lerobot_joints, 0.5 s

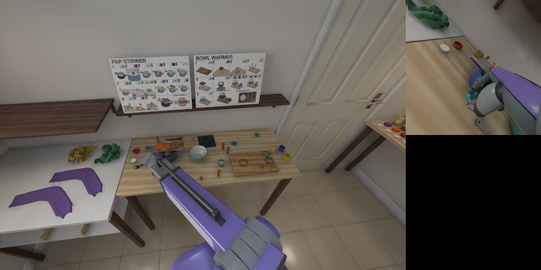R joints -17 76 81 -25 -46 38, 683 152 75, 0 -5 -100, 99 -16 0, 10, tips 15 36 122, 23 62 123, 6 59 123, -8 30 70, -17 31 62. Torso joints 708. Base. Camera 31 136 892, 66 -31 -69, -43 -90 0
{"j1.pos": -17.4, "j2.pos": 76.5, "j3.pos": 81.3, "j4.pos": -24.9, "j5.pos": -45.9, "j6.pos": 38.3, "grip.pos": 10, "thumb_x.pos": 15.4, "thumb_y.pos": 35.9, "thumb_z.pos": 121.9, "index_x.pos": 23.3, "index_y.pos": 61.5, "index_z.pos": 122.7, "middle_x.pos": 6.5, "middle_y.pos": 59.5, "middle_z.pos": 123.0, "ring_x.pos": -8.1, "ring_y.pos": 29.8, "ring_z.pos": 69.7, "little_x.pos": -17.3, "little_y.pos": 30.6, "little_z.pos": 61.9, "t1.pos": 707.7, "forward.pos": 0.0, "left.pos": 0.0, "turn_left.pos": 0.0}

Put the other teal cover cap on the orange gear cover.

{"j1.pos": -12.3, "j2.pos": 83.3, "j3.pos": 126.0, "j4.pos": -18.5, "j5.pos": -49.0, "j6.pos": 29.1, "grip.pos": 0, "thumb_x.pos": 15.5, "thumb_y.pos": 42.9, "thumb_z.pos": 119.8, "index_x.pos": 23.0, "index_y.pos": 60.2, "index_z.pos": 122.9, "middle_x.pos": 6.5, "middle_y.pos": 54.9, "middle_z.pos": 121.5, "ring_x.pos": -8.1, "ring_y.pos": 29.8, "ring_z.pos": 66.3, "little_x.pos": -16.4, "little_y.pos": 30.6, "little_z.pos": 61.7, "t1.pos": 707.6, "forward.pos": 0.0, "left.pos": 0.0, "turn_left.pos": 0.0}
